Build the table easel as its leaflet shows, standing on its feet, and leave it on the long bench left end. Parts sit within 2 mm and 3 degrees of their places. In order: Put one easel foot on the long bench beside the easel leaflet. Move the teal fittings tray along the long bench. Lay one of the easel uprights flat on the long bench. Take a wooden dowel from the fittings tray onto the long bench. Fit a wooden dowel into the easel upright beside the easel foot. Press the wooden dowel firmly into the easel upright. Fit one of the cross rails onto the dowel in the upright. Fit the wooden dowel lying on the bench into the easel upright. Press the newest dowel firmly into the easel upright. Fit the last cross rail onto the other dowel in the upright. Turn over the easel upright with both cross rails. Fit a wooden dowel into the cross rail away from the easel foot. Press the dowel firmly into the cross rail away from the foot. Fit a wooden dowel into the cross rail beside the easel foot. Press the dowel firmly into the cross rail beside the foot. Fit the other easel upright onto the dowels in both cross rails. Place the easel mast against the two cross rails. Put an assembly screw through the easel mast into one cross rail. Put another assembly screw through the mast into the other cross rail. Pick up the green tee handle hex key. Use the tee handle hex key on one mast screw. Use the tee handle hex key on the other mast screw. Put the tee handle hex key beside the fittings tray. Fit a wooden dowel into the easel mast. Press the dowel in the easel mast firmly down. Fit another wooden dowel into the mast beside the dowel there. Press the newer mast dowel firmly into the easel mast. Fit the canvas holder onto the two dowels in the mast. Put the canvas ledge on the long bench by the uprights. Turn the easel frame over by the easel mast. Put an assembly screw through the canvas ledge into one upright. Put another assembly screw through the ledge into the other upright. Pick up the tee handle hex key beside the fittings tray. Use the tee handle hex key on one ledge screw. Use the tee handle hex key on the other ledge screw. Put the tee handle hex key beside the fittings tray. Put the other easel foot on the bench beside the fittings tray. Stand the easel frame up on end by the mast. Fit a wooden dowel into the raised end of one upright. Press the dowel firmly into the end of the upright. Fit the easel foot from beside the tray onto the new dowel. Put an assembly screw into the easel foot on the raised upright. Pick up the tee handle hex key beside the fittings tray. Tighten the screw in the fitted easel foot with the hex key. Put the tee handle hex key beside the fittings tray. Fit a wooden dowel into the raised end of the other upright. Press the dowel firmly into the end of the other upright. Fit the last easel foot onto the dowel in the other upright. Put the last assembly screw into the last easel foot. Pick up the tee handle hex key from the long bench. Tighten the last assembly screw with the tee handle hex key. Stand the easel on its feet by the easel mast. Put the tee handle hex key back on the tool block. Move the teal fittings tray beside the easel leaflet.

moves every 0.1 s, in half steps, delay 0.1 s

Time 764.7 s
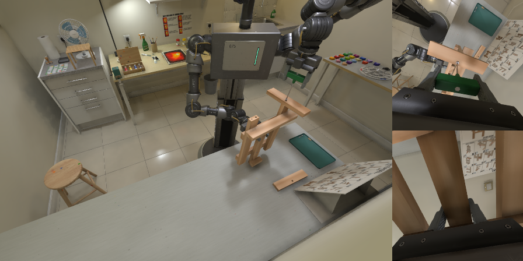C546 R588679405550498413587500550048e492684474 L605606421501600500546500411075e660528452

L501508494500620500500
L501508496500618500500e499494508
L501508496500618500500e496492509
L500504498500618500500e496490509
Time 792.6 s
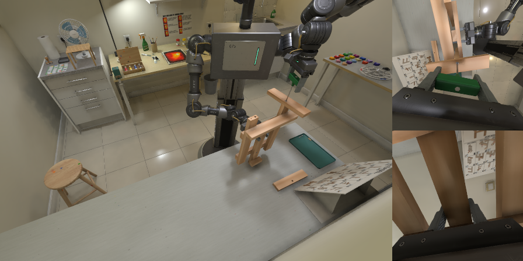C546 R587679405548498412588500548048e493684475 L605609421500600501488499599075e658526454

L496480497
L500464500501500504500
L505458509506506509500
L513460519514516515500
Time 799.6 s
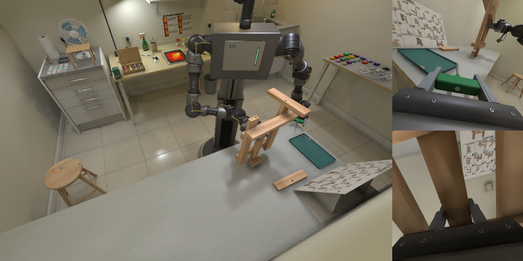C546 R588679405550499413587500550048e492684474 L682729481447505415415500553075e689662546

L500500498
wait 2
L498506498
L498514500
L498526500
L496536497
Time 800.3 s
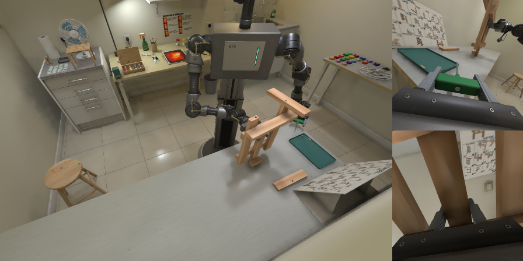C546 R588679405550499413587500550048e492684474 L682730481447505415415500553075e687665545

L497538495
L498534498500502500500
L498526498
L498516498500500498500
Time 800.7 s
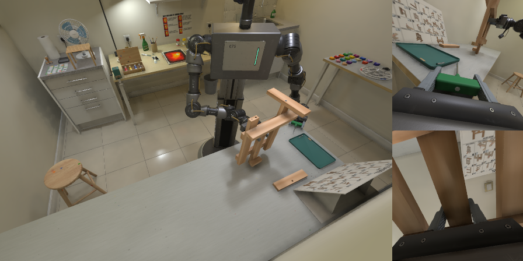C546 R588679405550499413587500550048e492684474 L681737481446504416416500554075e680672541

L498510498
L500506502
L500504500
hold
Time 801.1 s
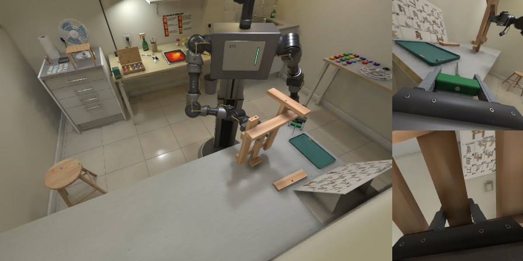C546 R588679405550499413587500550048e492684474 L681739481447505415415500553075e679673540

hold
L500504500500500500522
hold
hold
hold
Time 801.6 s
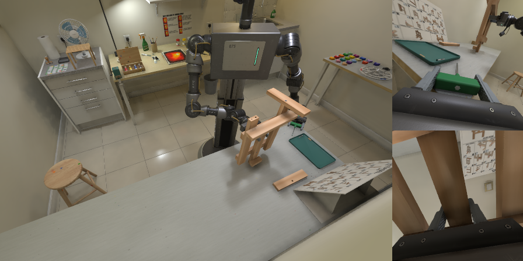C546 R588679405550499413587500550048e492684474 L681739481447505415415500553094e679673540

L496502501
hold
hold
hold
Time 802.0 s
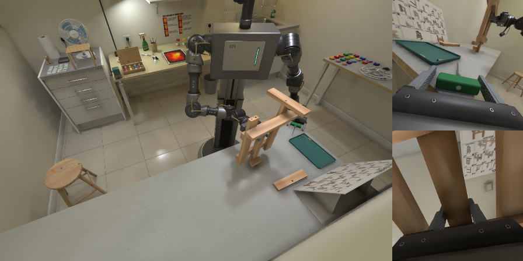C546 R588679405550499413587500550048e492684474 L681739481447505415415500553097e679674540

L498494500500502498460
L496482497500502498460
L499460496500500498460
L498446498500500500460
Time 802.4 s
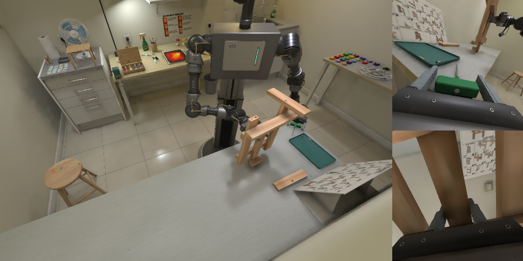C546 R588679405550499413587500550048e492684474 L681736480446505416416501554077e683670542

L499440496503502496460
L499444492508504491490
L502458486513504484490
L505478483520506477490
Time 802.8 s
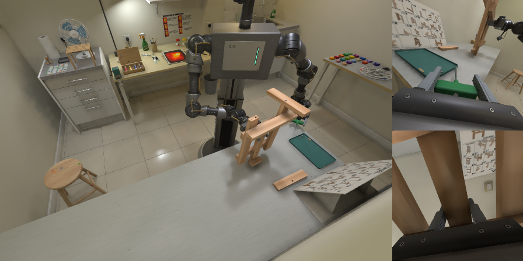C546 R588679405550499413587500550048e492684474 L680726479446511417416502555075e695658543

L506494477528508468500
L509504475533510461500
L511508473536510458500
L512510476536512458500
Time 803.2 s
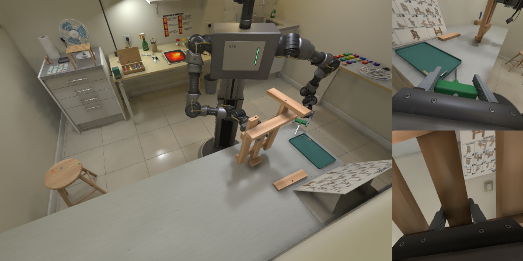C546 R588679405550499413587500550048e492684474 L682725475447538424421510560075e714637528

L514508476536512458500
L515506474536512458500
L517508475536510458500
L519510471536508456500
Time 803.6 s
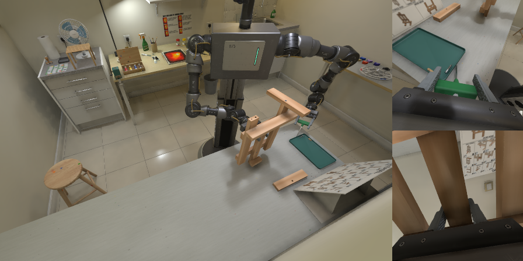C546 R587679405550498413587500550048e492684474 L684726471456567441430515570075e723619511

L521510471536508456500
L522510469535508453500
L520510467535506453500
L520510467535506453500
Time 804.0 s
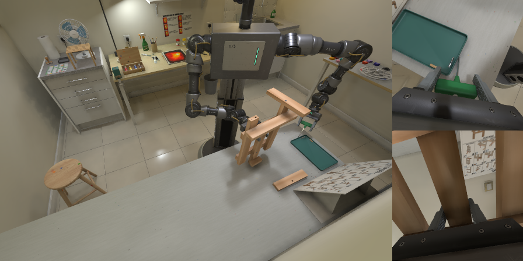C546 R588679405550498413587500550048e492684474 L687727466477591466441515579076e724604498

L522508467532506455500
L524508468530506457500
L524506468530506457500
L522504469530506459500e478618488
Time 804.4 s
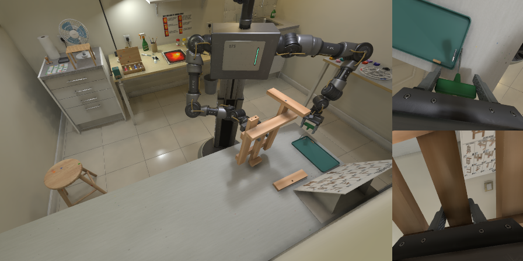C546 R588679405550499413587500550048e492684474 L691727461502599488451511586076e723612498

L519502471527504462500e469620468
L515502472524504468500e462604449
L510504475519502471500e461582434
L506506477517502473500e463550414
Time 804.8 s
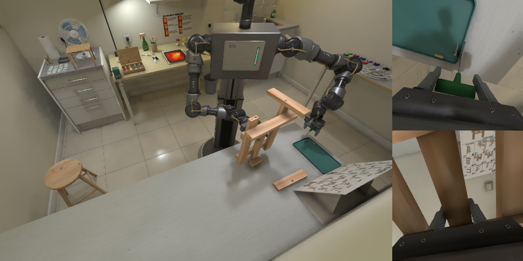C546 R588679405550499413587500550048e492683474 L694726458523597505457505590076e718630489

L504508478514502476500e466518405
L504512476512502480500e469496403
L504514478509500481500e466488405
L504522476507498483500e463494412
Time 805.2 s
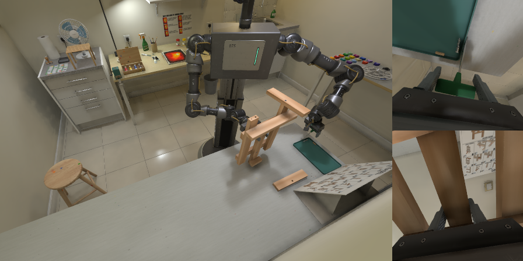C546 R587679405550498413587500550048e492683474 L696726456536592514462500592076e714631476

R500510498 L502540476505498485500e460512428
L498552475500496490500e462524449
L495548485e471522466
L494532491
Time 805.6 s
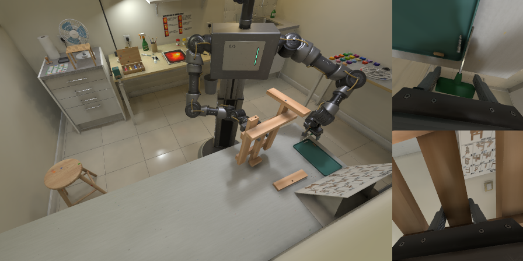C546 R588679405550499413587500550048e492684474 L697732453543588518462499593076e707631462

L495518495
hold
hold
hold
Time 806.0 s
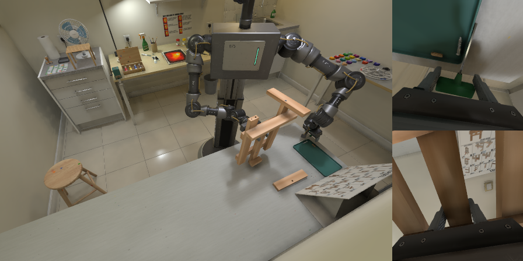C546 R588679405550499413587500550048e492684474 L697734453543588518462500593075e706632461

hold
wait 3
R500510500 L495500495
L495494495e492496486
L493484495e497482483
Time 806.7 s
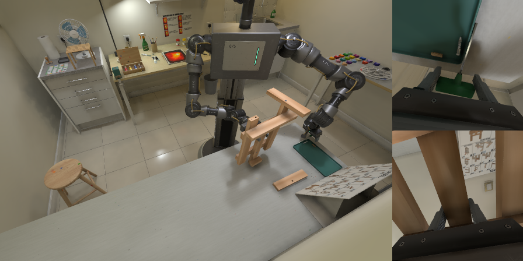C546 R588679405550499413587500550048e492684474 L697734453544588518462500593075e706632461

L492474499e502474486
L494472511497492504500e512472502
L493476527495484505500
L490486547490474510500
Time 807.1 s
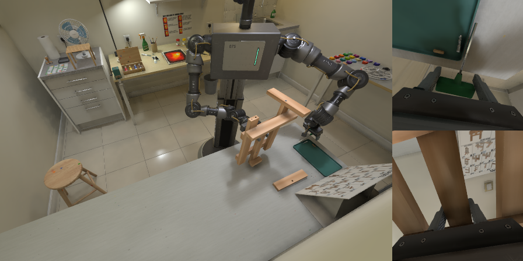C546 R588679405550499413587500550048e492684474 L696729454543589518460501592075e707627459

L485496562487466514500
L483502572485462516500
L482506576483458517500
L482506578482458519500
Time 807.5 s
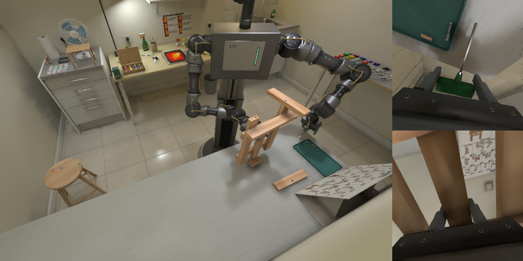C546 R588679405550499413587500550048e492684474 L693728467530594518439504579075e716622473

L482504578482458519500
L480502576482458519500
L481502572483458517500
L482504566485462518500
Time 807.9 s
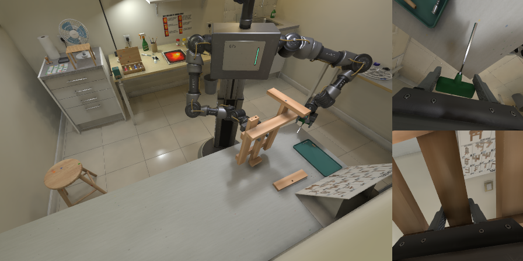C546 R588679405550499413587500550048e492684474 L690729481516598514421505561075e721616486

L484508556485468514500
L489516539488476510500
L493524525493484507500
L496532511
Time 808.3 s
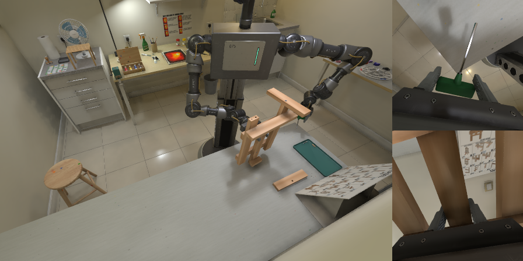C546 R588679405550499413587500550048e492684474 L687731493504600506408502539075e723611495

L495534503
L498528500
L500518498500498500500
hold
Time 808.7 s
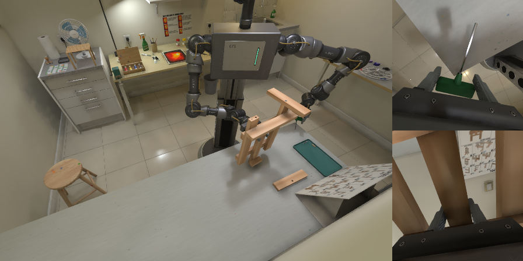C546 R588679405550499413587500550048e492684474 L686737494503600505407501538075e722615494

L500502500
hold
hold
hold
L500502498498502502500
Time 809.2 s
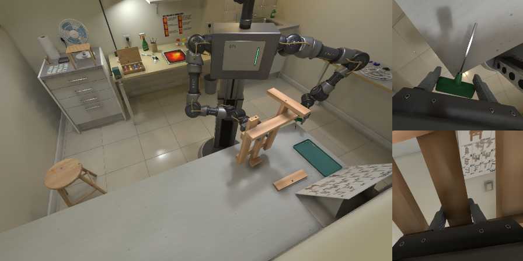C546 R588679405550499413587500550048e492684474 L686738494503600505407501537075e722616493

L502508498
L507514497496500501500
L507518497493500503500
L503518496
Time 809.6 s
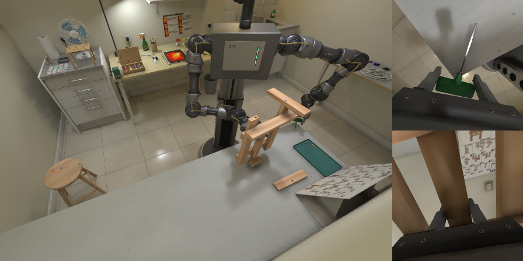C546 R588679405550499413587500550048e492684474 L687740493502600503407501537075e722616493

L500516498
L498514498
L500512500
L500510500
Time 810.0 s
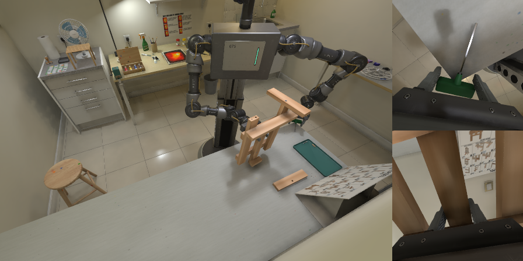C546 R588679405550499413587500550048e492684474 L687743493501600501407500538075e721619493

hold
hold
L500500500
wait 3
L498502498
L500504498
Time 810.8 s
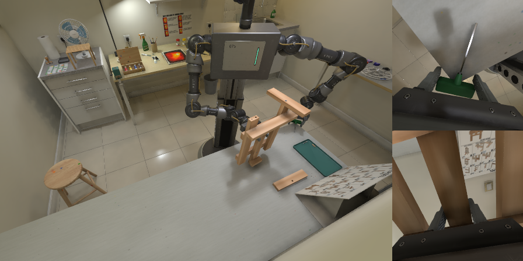C546 R588679405550499413587500550048e492684474 L687744493501600501407500538075e721620492

L500506500
L500506500
L500504500
hold
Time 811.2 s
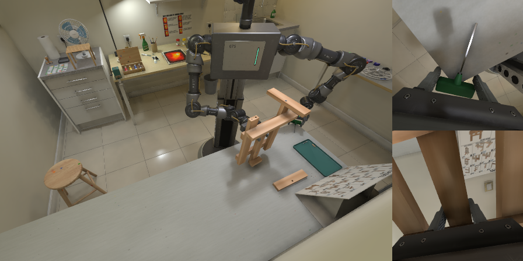C546 R588679405550499413587500550048e492684474 L687745493501600501407500538075e721621492

hold
hold
L500502500500500500517
hold
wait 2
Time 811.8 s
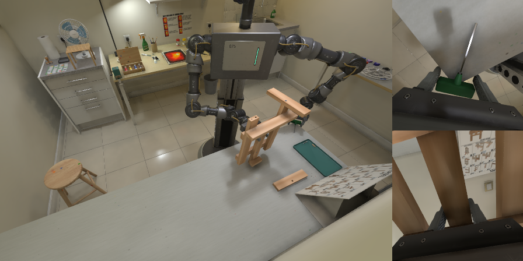C546 R588679405550499413587500550048e492684474 L687745493501600501407500538091e721621492

hold
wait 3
L500496498
L500492498
L500482498
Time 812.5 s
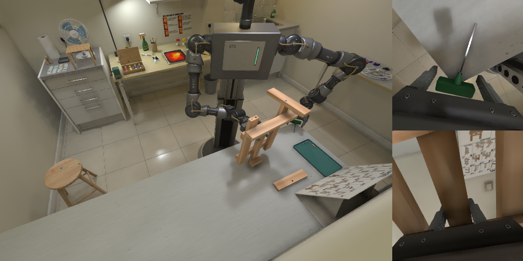C546 R588679405550499413587500550048e492684474 L687745493501600501407500538092e721621492

L500474498
L500468498
L498466498
L500460498
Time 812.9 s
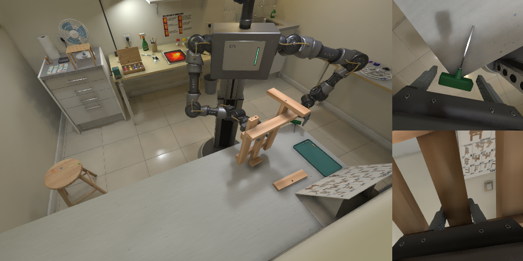C546 R588679405550499413587500550048e492684474 L687740493501600501407500538092e722617494

L500456500
L500460502
L500470502
L500484500
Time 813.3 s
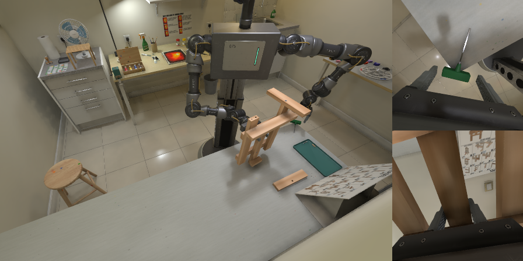C546 R588679405550499413587500550048e492684474 L687731493501600501407501538092e724609498

hold
hold
hold
hold
L503498484505506497460
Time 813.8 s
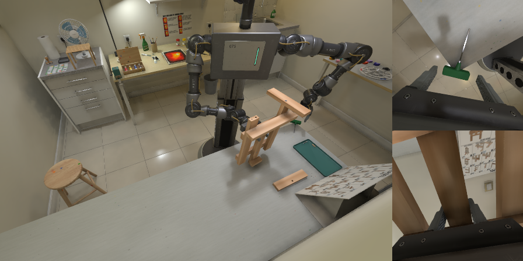C546 R588679405550499413587500550048e492684474 L687730493501600501407500538092e724608498

L507498463507514493460
L513498427512528488460
L520496400519540483460
L525492381522546480460e469552401
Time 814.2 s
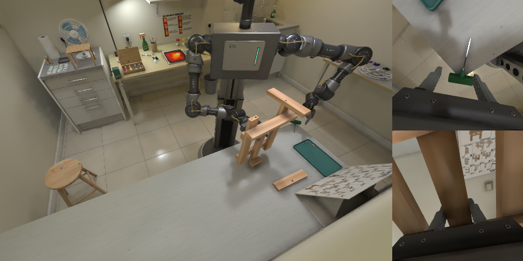C546 R588679405550499413587500550048e492684474 L689730484507600507413503550065e723611494

L527488373525550476460
L527484369525552474464
L526484375525550474500
L521488384522546478500e436524383
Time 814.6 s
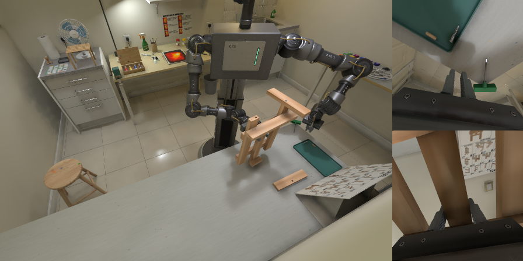C546 R588679405550499413587500550048e492684474 L694728459526595517435504576008e716620474

L518498400520540481500e433504386
L514516423513532484500e436500403
L511536447508522487500e445514431
L507540475e464522463
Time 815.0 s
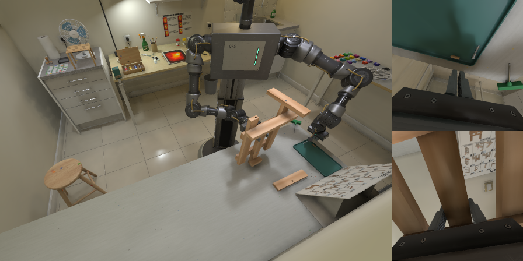C546 R588679405550499413587500550048e492684474 L698730440542589519458500591005e702624450

L504532491502504498500
L502518498
hold
hold
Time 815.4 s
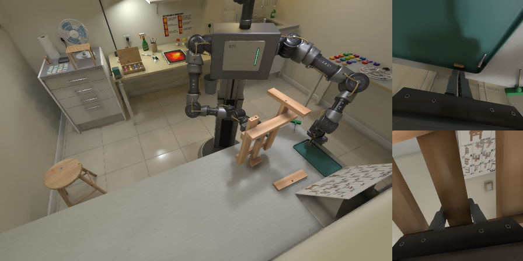C546 R588679405550499413587500550048e492684474 L698734439543588519459500591005e699626448

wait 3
L498500500
hold
hold
L500502500
hold
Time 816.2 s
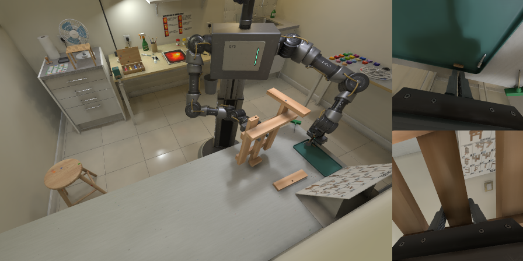C546 R588679405550499413587500550048e492684474 L698734439543588519459500591005e699626448

L500500500
L500502500500500500495
L500506498
L500512498
L500516498
